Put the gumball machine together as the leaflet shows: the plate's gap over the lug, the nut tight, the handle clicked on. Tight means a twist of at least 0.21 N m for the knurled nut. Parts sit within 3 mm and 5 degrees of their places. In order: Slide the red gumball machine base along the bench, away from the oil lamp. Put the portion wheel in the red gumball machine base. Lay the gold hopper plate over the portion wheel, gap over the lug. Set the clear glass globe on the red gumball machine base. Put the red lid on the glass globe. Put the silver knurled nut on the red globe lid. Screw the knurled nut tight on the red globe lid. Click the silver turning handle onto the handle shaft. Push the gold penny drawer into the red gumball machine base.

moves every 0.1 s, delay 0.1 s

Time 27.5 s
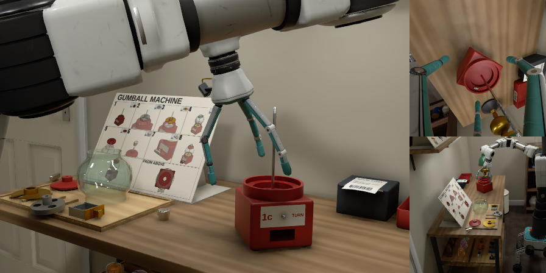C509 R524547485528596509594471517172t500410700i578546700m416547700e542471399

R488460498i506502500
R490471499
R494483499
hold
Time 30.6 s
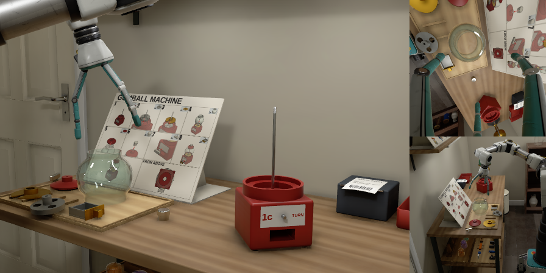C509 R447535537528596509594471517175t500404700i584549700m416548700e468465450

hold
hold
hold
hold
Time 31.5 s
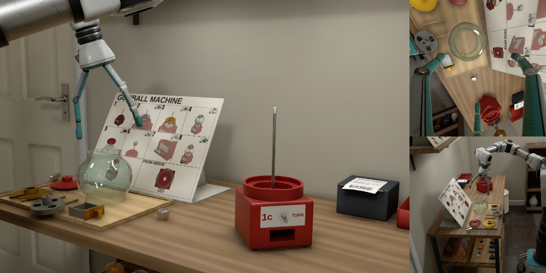C509 R448535536527596509594471517175t500404700i584549700m416548700e468465450

R473506493502507504500t500511500i490494500m510494500
R461509489503511505500t500511500i491495500m510494500
R451513483503514507500t500511500i491495500m510494500
R446516479503516508500t500510500i491495500m510495500
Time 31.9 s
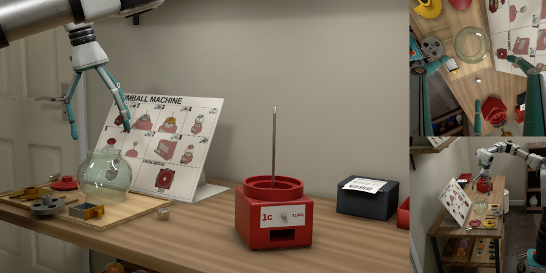C509 R442537534525596509596474511155t500416700i573542700m427542700e468466451

R445520473502517509500t500510500i491495500m510495500e501506503
R446523471502517510500t500510500i491495500m510494500
R448530471502517510500t500510500i491495500m510494500
R452537475502517510500t500510500i491495500m510494500
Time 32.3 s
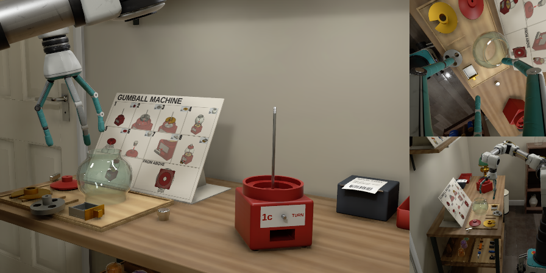C509 R422545526517598509598484490125t500431700i560535700m441534700e468468454

R461544483501517509500t500510500i491494500m510494500
R470546491501515508500t500510500i491494500m510494500
R480539496500512506500t500510500i491494500m510494500
R487528499500508505500t500511500i490495500m510494500
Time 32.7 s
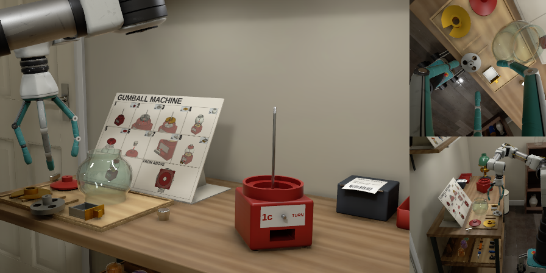C509 R410557520509599508596493474101t500442700i550529700m452527700e468473457

R493515499t500511500i490495500m510494500
Rt500512500i490494500m510494500
R498501500t500512500i490494500m511494500
Rt500512500i489494500m511494500
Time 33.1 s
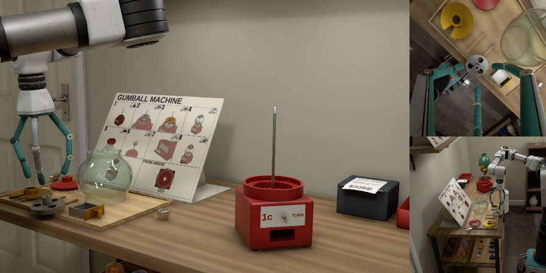C509 R407564520506600508594497467073t500457700i538522700m465520700e469478458

Rt500513500i489494500m510494500
Rt500506500i490494500m505497500
Rt500506500i495497500m503498500
Rt500504499i497498499m503498499
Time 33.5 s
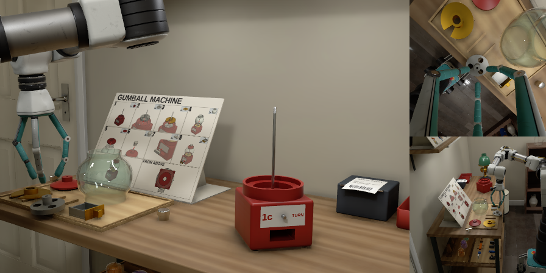C509 R407564520506600508594497467043t500472700i525515700m477513700e469478458

R499502501500501500500t500509498i493496498m509495498
R498507502t500501500i499499500m501500500e500503501
R498517504m498501501e500508504
R499528506501500499500t500496501i503502501m495503501e500513506
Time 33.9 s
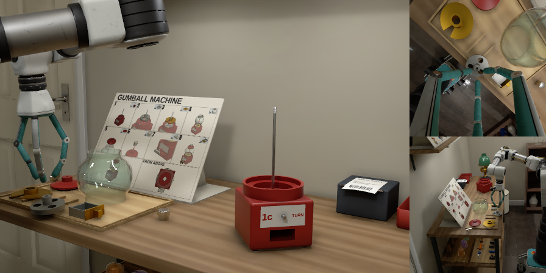C509 R407565520505600508594497467029t500478699i519511699m483510698e469479458

R499533506e501517506
R499531504t500501500i499500500m501500500e501518505
R499523502t500508500i494497500m506496500e501512502
R499514500t500513500i489494500m510494500e501509500
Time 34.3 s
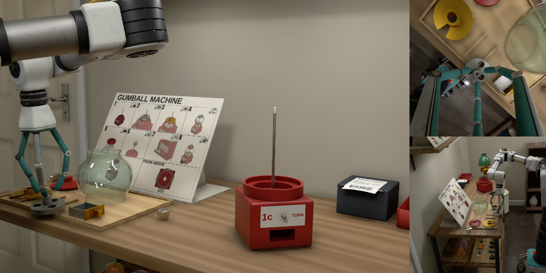C509 R407574522506599508594497467038t500475700i522513700m478513700e469483461

Rt500512500i489494500m510494500
Rt500505498i494496498m506497498
R499500500t500510495i488493494m515491493
Rt500517492i479488489m524486488
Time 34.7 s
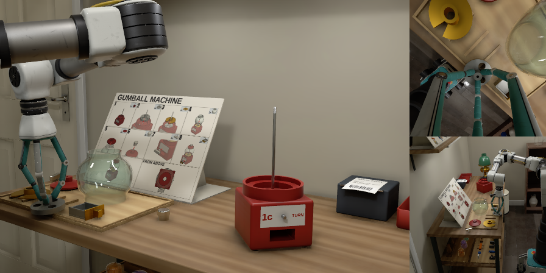C509 R407578522506599508594497467017t500486700i512507700m485508700e469485462

R498497500t500514495i483491493m520488492
R498492499t500514495i483491493m520488492
R498484499m520487491
R499476499i482492493
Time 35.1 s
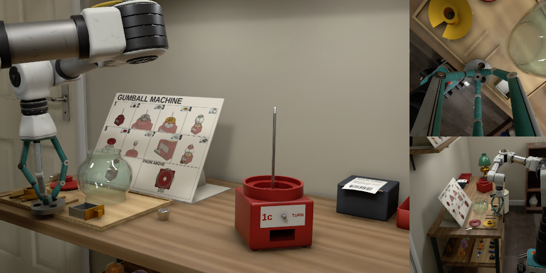C509 R407578522506599508594497467015t500487698i511506698m487508699e469485462

R499474499
R499477499t500515495i481491492m521486490
R499485499t500517493i478490490m524484488
Rt500519492i475488488m527482486
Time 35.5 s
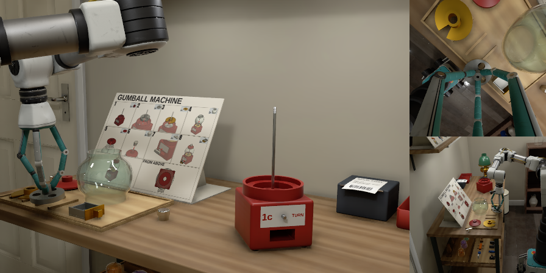C509 R407571522506599509594497467015t500487698i511506698m486508699e469481460

Rt500520492i473487488m529481486
R499498500
Rm529481485
hold
R500497499500501500500
R503492498500502500500
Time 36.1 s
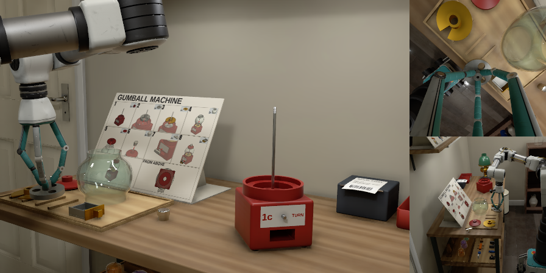C509 R407569522506599508594497467014t500488697i511506698m486508699e469480460

R510485495500504501500
R524476490499508501500t500519493i473488488m529480485
R538469486499511502500e514490452
R549465482499514502500e515491442
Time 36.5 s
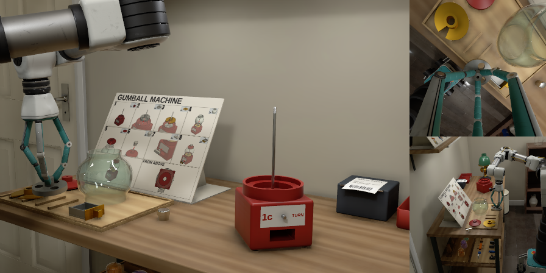C509 R412564520506600508592498461014t500488697i510506698m486508699e471478452

R555464480499516502500e513492439
R557466480499516502500e511497441
R558467482498517502500e507497446
R559469481498517502500e504499450
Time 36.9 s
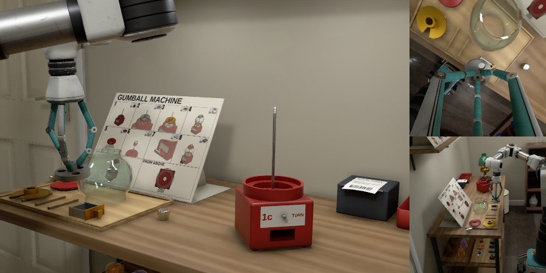C509 R427555514504600506585500448014t500488697i510507698m486507699e474476437

R560470480498517501500e503501452
R561470479498517501500e501500454
R562468479499517501500i474488488m530482485
R562467480498517501500
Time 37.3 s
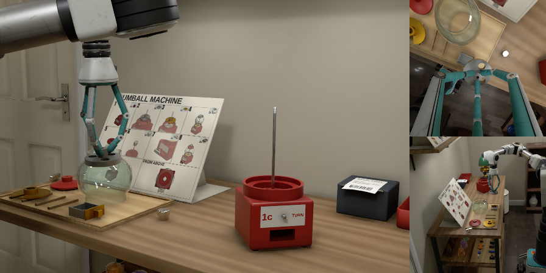C509 R449544506502600504573501431014t500488697i510507698m486507699e475476418

R563466482498516501500
R564466483498516501500
R566467485498516501500
R566468484498517500500e498495492
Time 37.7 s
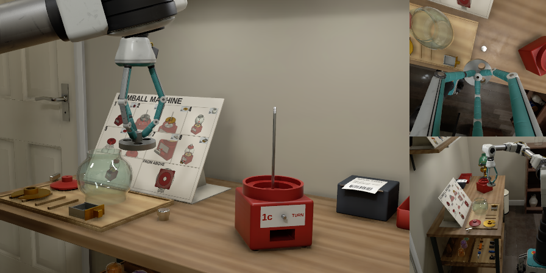C509 R470534500501600502559501419014t500488697i510507698m486508699e474476411

R567469484498517500500e498493497
R566470484498517500500e498492500
R566472484498517500500e498491505
R565472483498517500500e498489509
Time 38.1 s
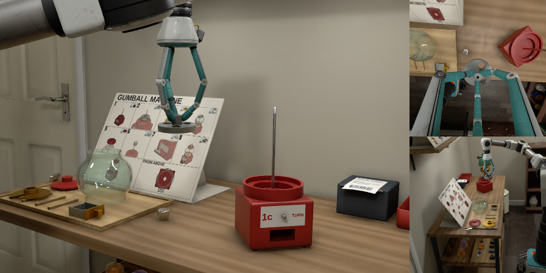C509 R489526495500600500545500411014t500488697i510507698m486508699e474474410

R565471481498517500500t499518494i474489488m531482484
R563471481498517500500
R562473482498516499500
R560479485497515499500
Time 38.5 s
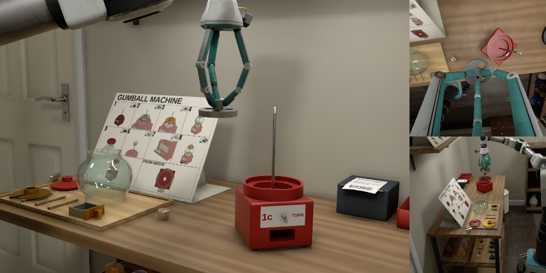C509 R511517489498600498527499404014t500488698i510507698m486507699e473470414

R556485487497514499500
R544492490498512499500
R531497492499509499500
R516499495
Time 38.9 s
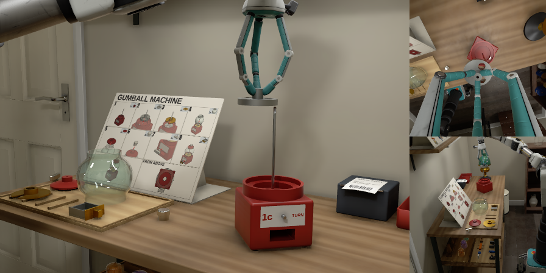C509 R531512483496600496509496401014t500488698i510507698m486507699e472466427

hold
R501499499
hold
R498498500
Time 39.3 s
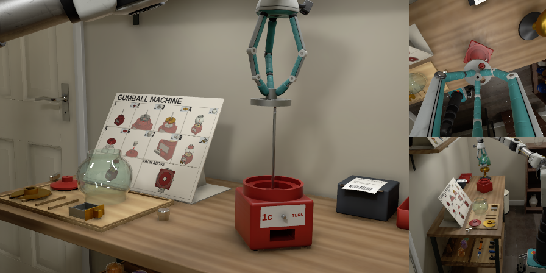C509 R534512482497600496507496400014t500488698i510507698m486507699e472466428

hold
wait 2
R496498500
hold
hold
